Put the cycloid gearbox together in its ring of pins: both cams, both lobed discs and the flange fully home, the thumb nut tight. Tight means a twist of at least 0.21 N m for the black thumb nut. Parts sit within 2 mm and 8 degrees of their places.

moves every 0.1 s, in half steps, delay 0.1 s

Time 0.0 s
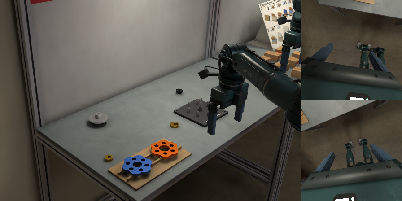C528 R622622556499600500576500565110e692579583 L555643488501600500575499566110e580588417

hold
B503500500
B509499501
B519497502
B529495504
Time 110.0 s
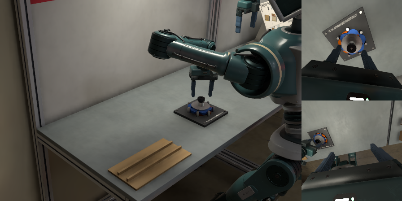C528 R605622663500600500570500572110e672589689 L557678614501600500400501491063e510603558

L500430500e506462487
L500440500e505470490
L500456500
L500470500
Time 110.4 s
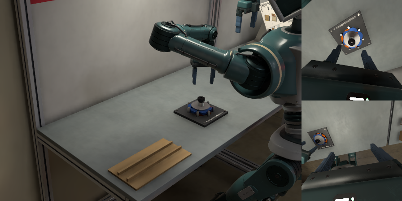C528 R605622663500600500570500572110e672589689 L557665614501600500400501491063e511596555

L500484500
hold
hold
hold
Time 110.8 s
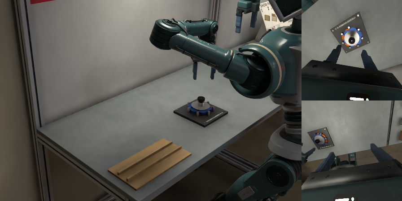C528 R605622663500600500570500572110e672589689 L557662614501600500400501491063e511596555

hold
hold
hold
hold
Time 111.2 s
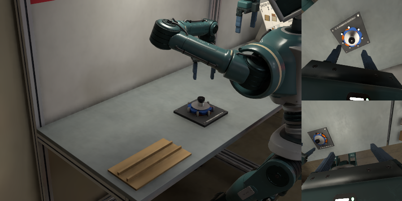C528 R605622663500600500570500572110e672589689 L557662614501600500400501491063e511596555

hold
hold
hold
hold
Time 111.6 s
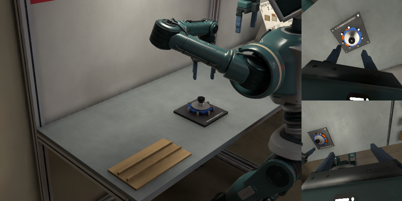C528 R605622663500600500570500572110e672589689 L557662614501600499400501491063e511596555

done
